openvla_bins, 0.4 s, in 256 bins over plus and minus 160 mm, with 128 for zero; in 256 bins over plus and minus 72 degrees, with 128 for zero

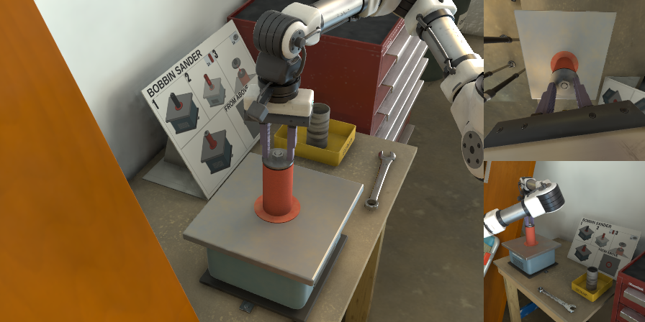R 65 -18 991, 3 79 61, -97 -12 20, 33. Base. Camera 877, -3 -79 -61

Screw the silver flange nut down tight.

128 128 127 127 88 98 77 128 128 128
